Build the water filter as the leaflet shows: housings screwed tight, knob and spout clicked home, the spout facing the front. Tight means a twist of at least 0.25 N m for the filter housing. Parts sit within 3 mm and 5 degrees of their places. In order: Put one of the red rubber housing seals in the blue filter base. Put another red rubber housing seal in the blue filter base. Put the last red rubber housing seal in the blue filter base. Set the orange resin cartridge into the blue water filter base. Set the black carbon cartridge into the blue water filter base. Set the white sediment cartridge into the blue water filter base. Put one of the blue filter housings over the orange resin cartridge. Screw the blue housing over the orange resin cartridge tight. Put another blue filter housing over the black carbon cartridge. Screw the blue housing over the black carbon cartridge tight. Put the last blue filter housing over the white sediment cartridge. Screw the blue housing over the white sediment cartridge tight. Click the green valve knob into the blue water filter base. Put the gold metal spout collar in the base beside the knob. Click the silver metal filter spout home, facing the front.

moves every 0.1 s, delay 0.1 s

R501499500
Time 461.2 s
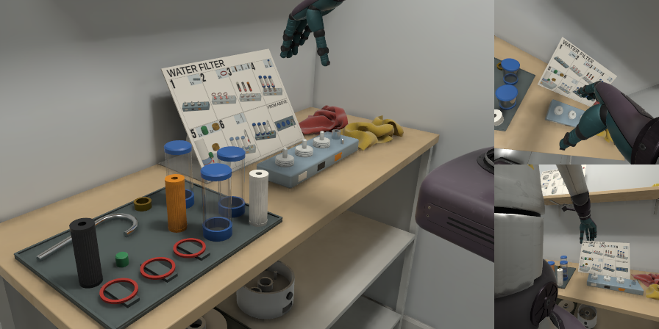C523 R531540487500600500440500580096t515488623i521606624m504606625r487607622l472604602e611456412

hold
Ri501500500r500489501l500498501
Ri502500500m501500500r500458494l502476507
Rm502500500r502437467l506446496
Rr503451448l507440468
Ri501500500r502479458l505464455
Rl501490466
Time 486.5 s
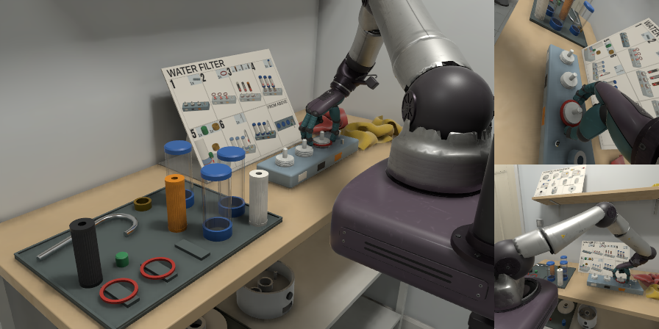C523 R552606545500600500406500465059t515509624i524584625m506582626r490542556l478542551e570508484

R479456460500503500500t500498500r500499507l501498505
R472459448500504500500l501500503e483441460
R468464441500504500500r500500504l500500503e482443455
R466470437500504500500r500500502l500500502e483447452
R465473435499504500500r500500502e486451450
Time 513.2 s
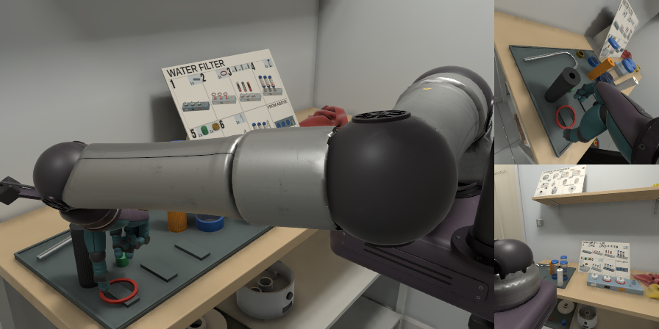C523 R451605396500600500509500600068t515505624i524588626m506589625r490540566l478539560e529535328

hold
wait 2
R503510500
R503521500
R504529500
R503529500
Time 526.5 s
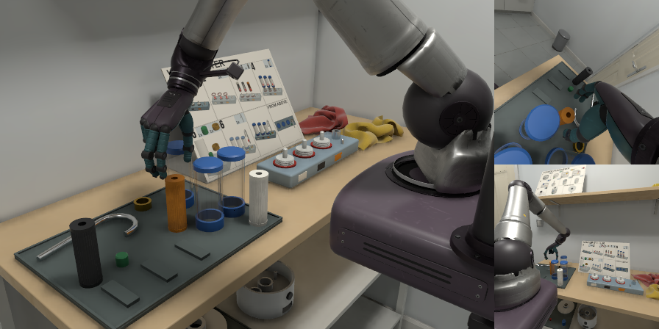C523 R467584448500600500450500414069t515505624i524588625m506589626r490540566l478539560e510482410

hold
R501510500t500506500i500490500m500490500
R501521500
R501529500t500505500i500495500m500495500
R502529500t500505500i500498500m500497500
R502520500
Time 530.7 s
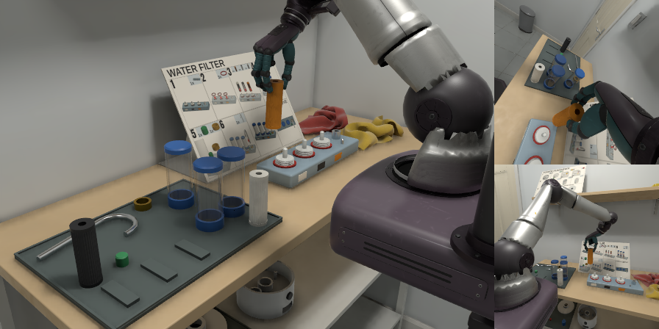C523 R519560508500600499415500447030t515523624i524567625m506568625r490542556l478542551e526481445

R552511554501524500500
R552511554501524500500
R551511554500524500500
R550511552500524500500
R544511546501524500500
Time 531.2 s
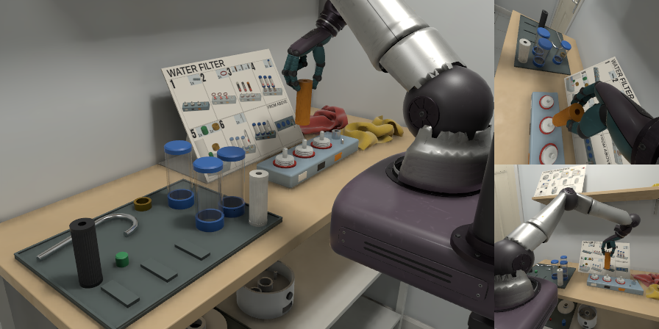C523 R539564530500600499403500477030t515523624i524567625m506568625r490542556l478542551e534490462

R536510537501525500500
R524509525501525500500
R515509515501524500500
R509511508501521500500
R506512504501517500500
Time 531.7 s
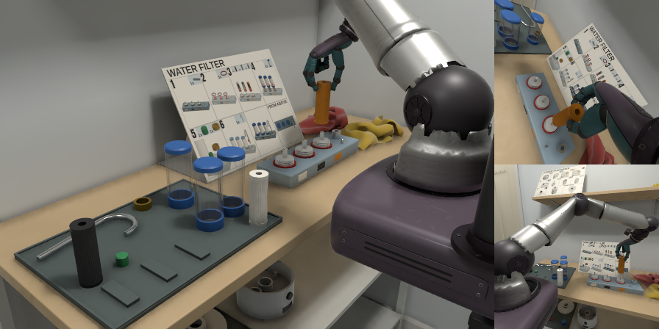C523 R552569544500600499400500509030t515523624i524567625m506568625r490542556l478542551e541495470

R504509502501511500500
R502505501
hold
hold
hold
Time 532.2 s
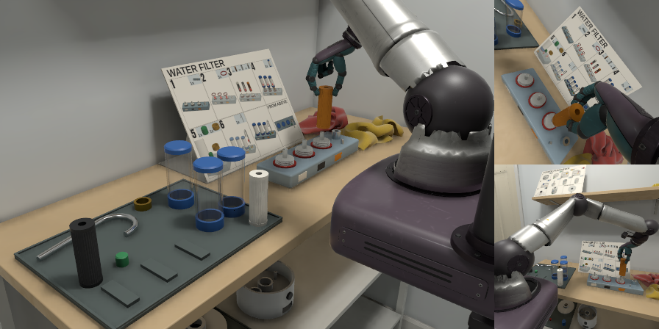C523 R553572546500600500403500524030t515523624i524567625m506568625r490542556l478542551e540496470

hold
hold
R500499498
R499499497
hold
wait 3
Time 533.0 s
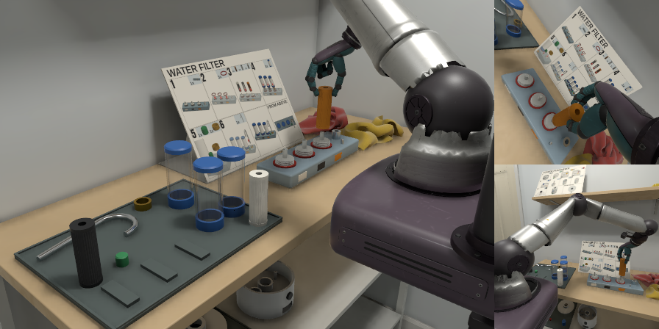C523 R553572546500600500403500524030t515523624i524567625m506568625r490542556l478542551e540495469

R500504496
R499510494
R498516494
R499519496
R500519498
R500517499
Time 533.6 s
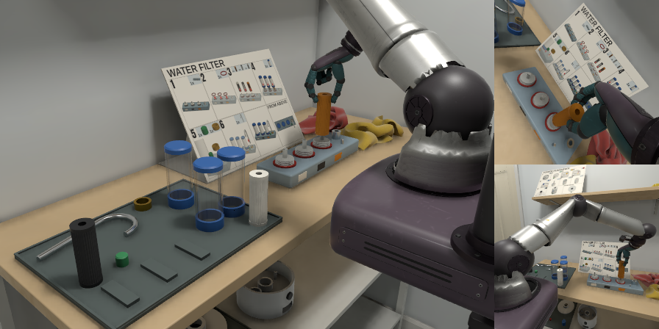C523 R552577544500600500403500524030t515523624i524567625m506568625r490542556l478542551e539496470

R500512499
hold
hold
hold
R501500498500501499500t501515497i498491498m500494498r500501500
Rt500505499i499497499m500498499
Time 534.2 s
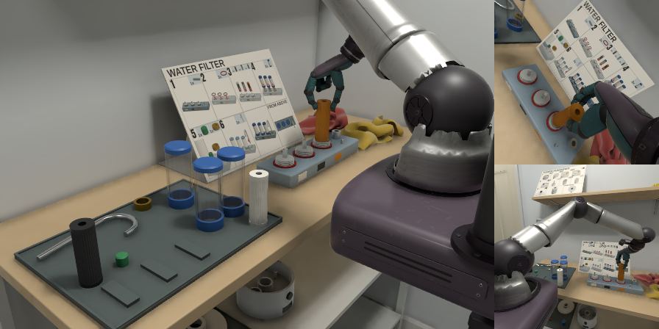C523 R552581544500600500403500524030t515523624i524567625m506568625r490542556l478542551e539498471

R501498499t500499500i500501500m500501500r500499500
R500496498500501500500t500497500i500503500m500503500r500499500
R496486494t500496500i500505500m500505500
R489476486500499500500t500492500i500511500m500511500r500500503l500498504
R477473472500498500500t500495500i500508500m500508500r500499503l500499503
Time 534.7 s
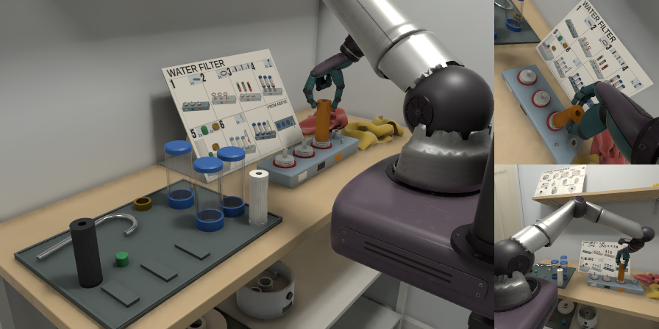C523 R552580544500600500403501526039t515518624i524572625m506572625r490542556l478541551e538498470

R466476459500496500500t500498500i500504500m500504500r500499507l501498506
R458484449500496500500l501499504
R454490444500495500500l501499504
R453493443500495500500r500500502
R453495442500495500500r500500502l500500502e478475447
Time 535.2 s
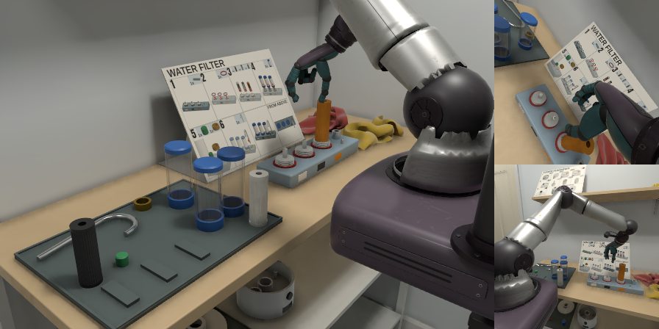C523 R538572528500600500402500521049t515515624i524578625m506579625r490541564l479539558e530487456

R453495442500494500500r500500502
R453496442499494500500
R453496442499495500500
R453497442499495500500
R453498442500495500500
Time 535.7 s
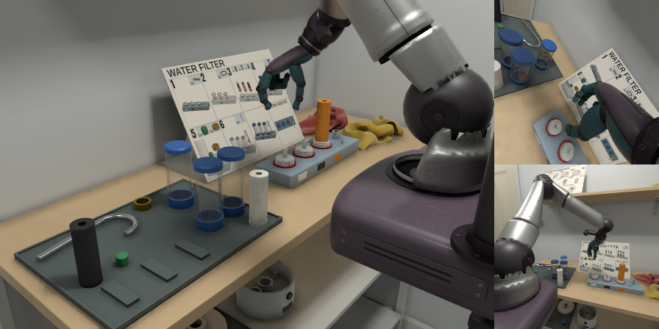C523 R520571505501600500401501514049t515515624i524578625m506579625r490541566l478539560e524477435

R453498442500495500500
R453499443500495500500
R454500443500495500500
R454501443499494501500e510489455
R454502442499494501500e511491458
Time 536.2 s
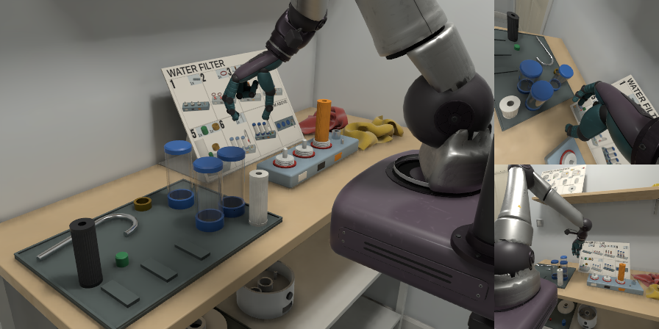C523 R502570483501600500400501508049t515515624i524578625m506579625r490541566l478539560e526469414

R453503442500495501500
R453504443500495500500
R454505443500495500500
R454505443500495500500
R454506443500495501500
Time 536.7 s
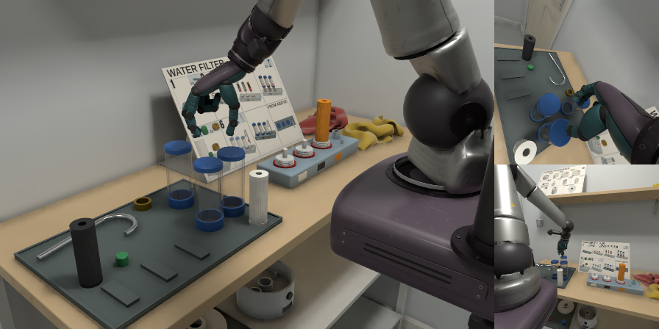C523 R483572461501600500400501500049t515515624i524578625m506579625r490541566l478539560e530467399

R454507443500495501500
R454508443500495501500e496506474
R454509443500495500500
R454509443500495500500
R454510443500495500500
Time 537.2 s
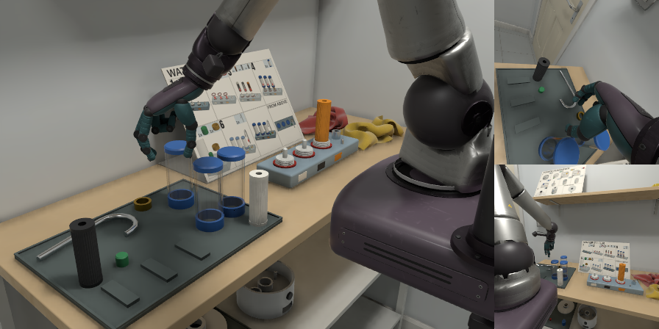C523 R465575439501600500400501494049t515515624i524578625m506579625r490541566l478539560e531468389

R455510444500495501500
R455510443499495501500
R455509444500495501500
R456510446500495501500e485520475
R462513453500495500500e484521477
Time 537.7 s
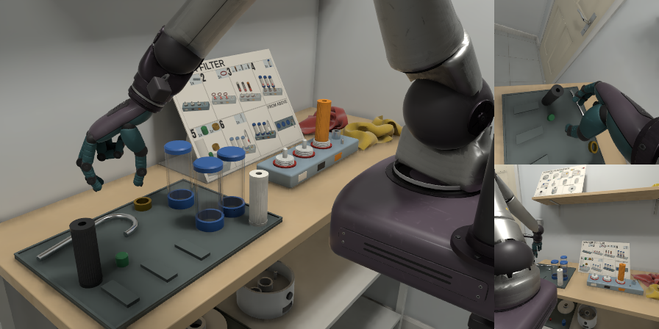C523 R447579417501600500401501487049t515515624i524578625m506579625r490541566l478539560e527473379

R470515462e484520482
R482512476e488514489
R491507487499499501500e493507494
R498502495
hold
